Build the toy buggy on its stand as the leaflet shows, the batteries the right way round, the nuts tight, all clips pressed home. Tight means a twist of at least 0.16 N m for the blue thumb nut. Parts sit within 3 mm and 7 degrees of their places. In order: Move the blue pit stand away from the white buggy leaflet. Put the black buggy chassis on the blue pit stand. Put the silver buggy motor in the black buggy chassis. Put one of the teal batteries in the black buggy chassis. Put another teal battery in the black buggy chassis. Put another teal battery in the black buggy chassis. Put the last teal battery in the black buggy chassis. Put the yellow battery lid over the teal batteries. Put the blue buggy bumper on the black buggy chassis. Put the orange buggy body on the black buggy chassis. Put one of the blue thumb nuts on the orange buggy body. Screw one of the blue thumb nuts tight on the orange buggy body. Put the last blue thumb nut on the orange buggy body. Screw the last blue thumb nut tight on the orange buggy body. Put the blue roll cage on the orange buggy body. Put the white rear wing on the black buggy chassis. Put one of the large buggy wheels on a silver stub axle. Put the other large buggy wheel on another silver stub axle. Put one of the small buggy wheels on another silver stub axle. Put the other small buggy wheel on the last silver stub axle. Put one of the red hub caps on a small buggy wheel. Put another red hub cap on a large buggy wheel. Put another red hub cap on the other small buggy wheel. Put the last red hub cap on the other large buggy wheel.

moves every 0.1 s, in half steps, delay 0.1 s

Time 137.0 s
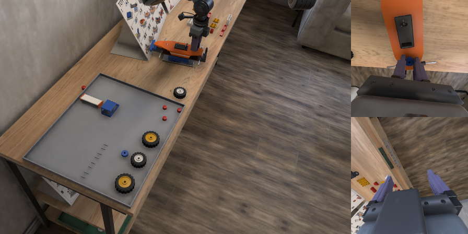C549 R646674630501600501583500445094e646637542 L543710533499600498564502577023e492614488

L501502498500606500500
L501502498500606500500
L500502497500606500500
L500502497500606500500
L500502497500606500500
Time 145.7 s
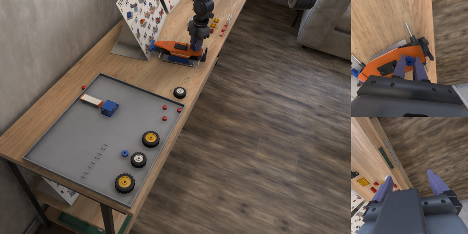C549 R646674630501600501583500445094e646637542 L545711535499600501551501414023e490598505

L500502503502606501500
L500502503502606501500
L499502502500606500500
L499502502500600500500
L499502502502564501500
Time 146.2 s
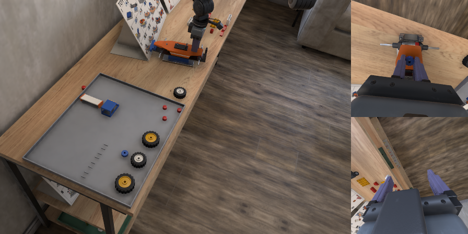C549 R646674630501600501583500445094e646637542 L546711534500600501462502407023e493589514

L499502502502524501500
hold
hold
L500500500500500500500
hold
hold
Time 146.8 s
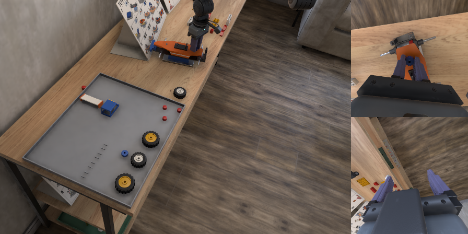C549 R646674630501600501583500445094e646637542 L546711534501600501436502423023e495586517

hold
L500500500500498500514
L500500500500500500511
L500500500500500500500
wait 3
L500500500500498500500
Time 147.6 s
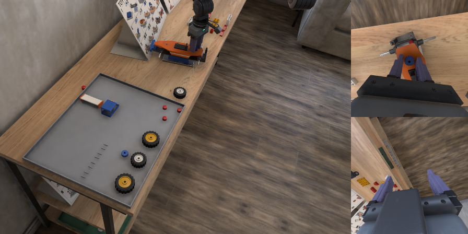C549 R646674630501600501583500445094e646637542 L546711534501600501436502423034e495586517

L500500500500466500500
L502500501500422500500
L502500501500400500500
L500500500502394501500
L498500499502394501500
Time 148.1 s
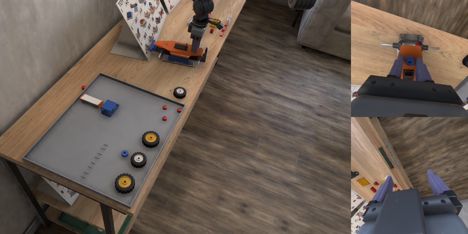C549 R646674630501600501583500445094e646637542 L546711535500600501481501402034e492591512

L500502500500394500500
L500502500500394500500
L500500500500394500500
L500500500500396500500
L502500501500394500500
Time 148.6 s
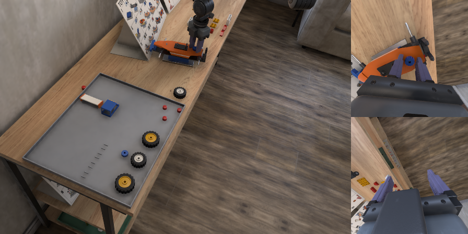C549 R646674630501600501583500445094e646637542 L544711535498600500581502441034e489604499

L502502501500394500500
L500502500500396500500
L500500500500394500500
L500500500500394500500
L501500498499396502500
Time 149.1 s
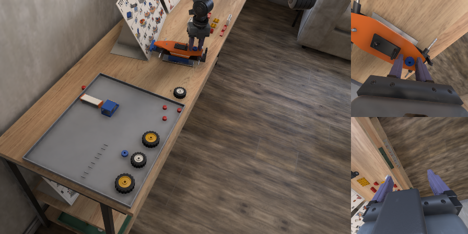C549 R646674630501600501583500445094e646637542 L543711534499600499592501539034e491613489

L500500500499396502500
L500500500502394501500
L500500500502394501500
L500500500500394500500
L502500501500394500500
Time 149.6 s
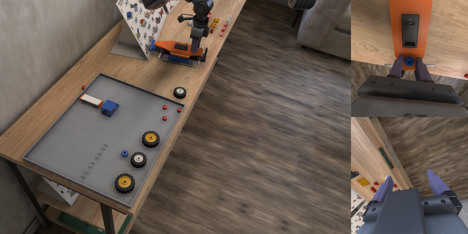C549 R646674630501600501583500445094e646637542 L544711532500600498524502597034e495620482

L500500500500394500500
L500500500500394500500
L500500500500396500500
L502500501500396500500
L500502500500394500500
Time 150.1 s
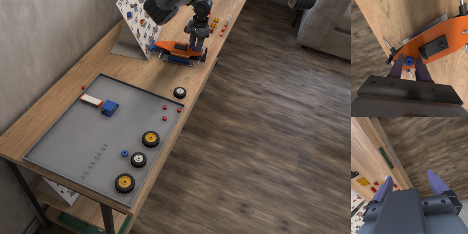C549 R646674630501600501583500445094e646637542 L545710532502600499423502563034e504629471

L500502500500394500500
L500500500500394500500e540522473
L500500500500396500500
L500500500500428500500
L501500498499472502500
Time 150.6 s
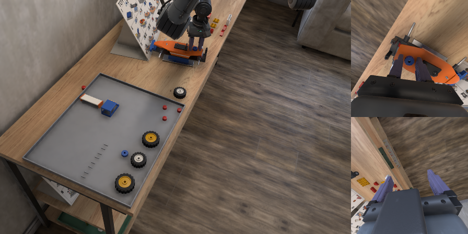C549 R646674630501600501583500445094e646637542 L546711533502600501405502470034e515634463

hold
hold
L500500500500500500481
hold
hold
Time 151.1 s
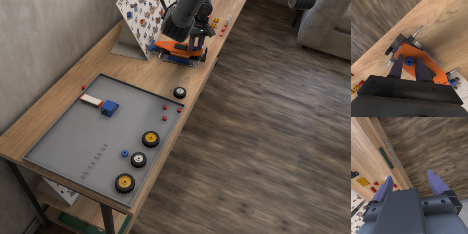C549 R646674630501600501583500445094e646637542 L546711533501600501407502464027e516635463

hold
L500500500500502500500
L500500500500534500500
L499500502501578498500
L499500502501600498500
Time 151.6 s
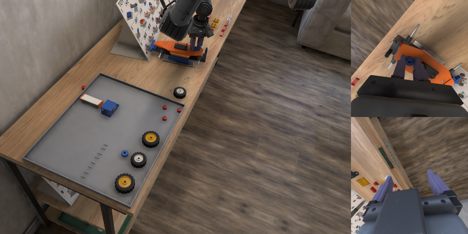C549 R646674630501600501583500445094e646637542 L546711533502600500400502492024e512633466

L500500500500604500500
L500500500500606500500
L500500500500606500500
L500500500500606500500
L500500500500606500500
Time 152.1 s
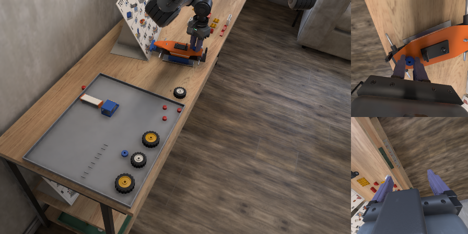C549 R646674630501600501583500445094e646637542 L545711532502600499442502581024e501626475

L500500500500606500500
L500500500500606500500e470468533
L500500500500606500500
L500500500500606500500
L500500500500604500500
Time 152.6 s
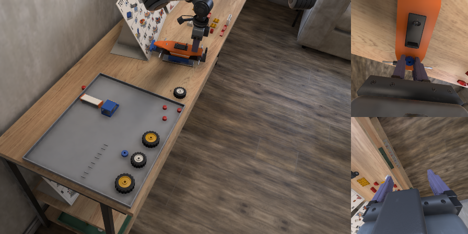C549 R646674630501600501583500445094e646637542 L544711533500600498540502592024e494618484

L499500502500606500500
L499500502500606500500
L499500502500606500500
L499500502500606500500
L499500502501606498500
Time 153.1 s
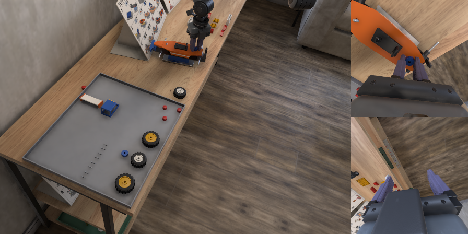C549 R646674630501600501583500445094e646637542 L543711534498600499597502523024e491611491

L499500502501606498500
L499500502500606500500
L502500501500606500500
L500500500500604500500
L500500500500604500500
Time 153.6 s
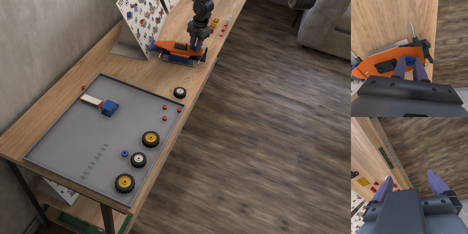C549 R646674630501600501583500445094e646637542 L545711535498600501563502422024e490600503

L500500500500606500500
L500500500500606500500
L500500500500606500500
L500500500500606500500e519456544
L500500500500604500500
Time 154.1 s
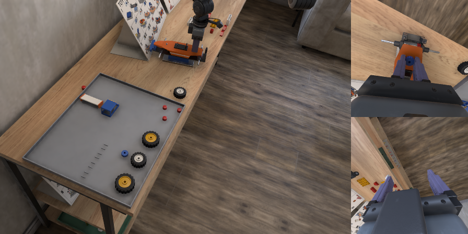C549 R646674630501600501583500445094e646637542 L546711535500600502466502406024e493589514

L500500500500574500500
L500500500502530501500
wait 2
L500500500500500500515
L500500500500500500511
hold
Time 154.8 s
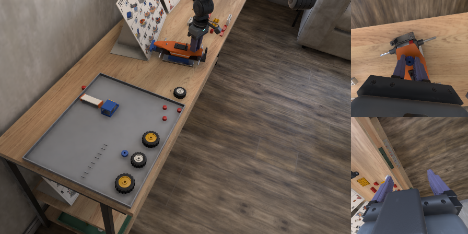C549 R646674630501600501583500445094e646637542 L546711534501600502437502423024e495586517

hold
hold
hold
L500500500500486500500
L500500500500444500500
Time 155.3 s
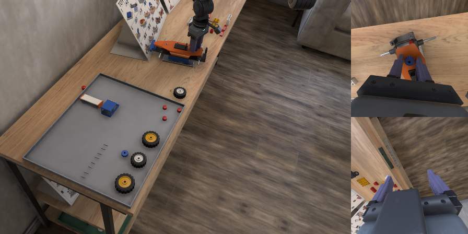C549 R646674630501600501583500445094e646637542 L546711534500600502440502420035e495586517

L500500500500408500500
L498500499500396500500
L500500500500394500500
L500500500500392500500
L500500500500392500500
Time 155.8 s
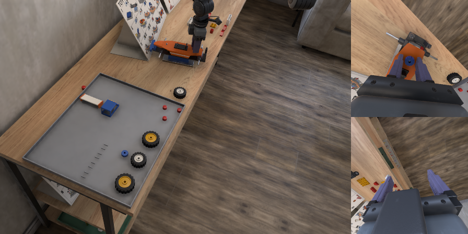C549 R646674630501600501583500445094e646637542 L545711535499600501533502406035e490596507

L500500500500394500500
L500500500500394500500
L500502500500392500500
L502502501500394500500
L502500501499394502500
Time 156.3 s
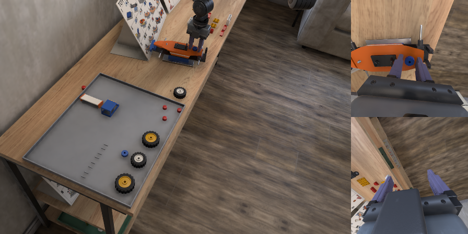C549 R646674630501600501583500445094e646637542 L544711535499600500598501481035e489606496

L501498498499394502500
L501500498502394501500
L500502500502394501500
L500500500500394500500
L499498502500392500500
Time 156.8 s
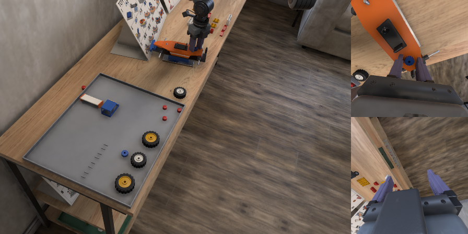C549 R646674630501600501583500445094e646637542 L544711533499600498574502567035e492614489

L497500500500392500500
L500502500500394500500
L501500498500394500500
L503500500500408500500
L500500500500448500500
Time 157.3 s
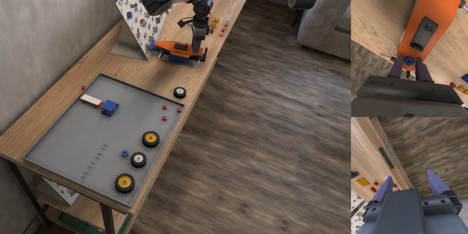C549 R646674630501600501583500445094e646637542 L544711532501600498474502597035e498623478

hold
hold
hold
L500500500500500500481
hold
hold
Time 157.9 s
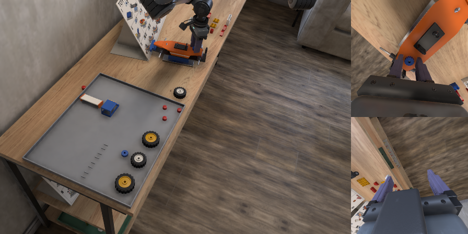C549 R646674630501600501583500445094e646637542 L544711532501600499467502594035e498624477

hold
hold
hold
L502500501500512500500
L502500501500552500490
